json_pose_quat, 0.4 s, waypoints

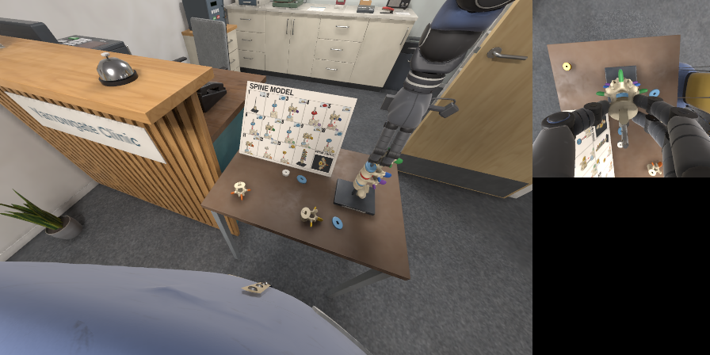R 599 -103 227, 0 -5 -100, -100 5 0, 35, tips 0 -29 176, 15 28 178, -15 28 178. Base. Camera 124 29 574, 57 27 -78, 43 -90 0
{"arm": {"position": [0.599, -0.103, 0.227], "rotation": [0.017, 0.690, -0.724, 0.016], "gripper": 0.035, "thumb": [0.000, -0.029, 0.176], "index": [0.015, 0.028, 0.178], "middle": [-0.015, 0.028, 0.178]}, "base": [0.000, 0.000, 0.000]}

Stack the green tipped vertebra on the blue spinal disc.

{"arm": {"position": [0.599, -0.104, 0.217], "rotation": [0.016, 0.690, -0.724, 0.016], "gripper": 0.020, "thumb": [0.000, -0.018, 0.173], "index": [0.015, 0.018, 0.175], "middle": [-0.015, 0.019, 0.176]}}
